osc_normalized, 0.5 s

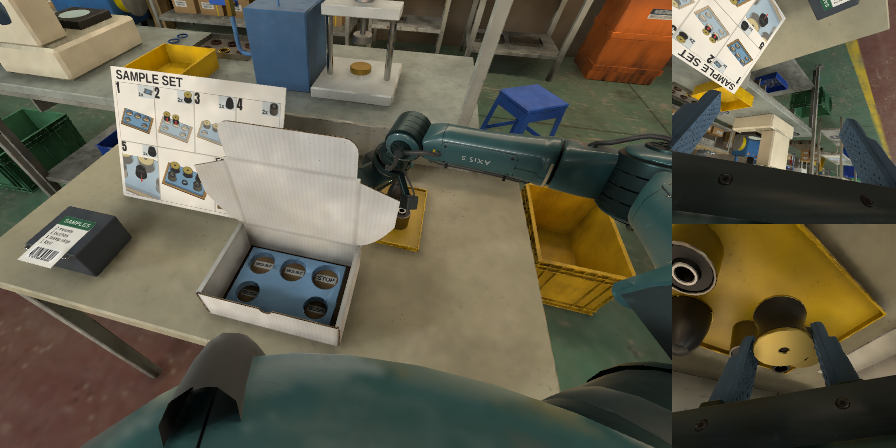R 561 -235 79, 37 13 -92, -34 94 0, 49. L 563 264 456, 60 18 -78, -27 96 1, 110. Base. Head -17 49. Camera 104 -23 549, 63 -20 -75, -30 -96 0

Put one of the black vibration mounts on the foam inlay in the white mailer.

[-0.230, -0.268, 0.321, 0.000, 0.002, -0.118, 0.29, 0.000, 0.000, 0.000, 0.000, 0.000, 0.000, -1.00, 0.000, 0.000, 0.000, 0.000, 0.000]
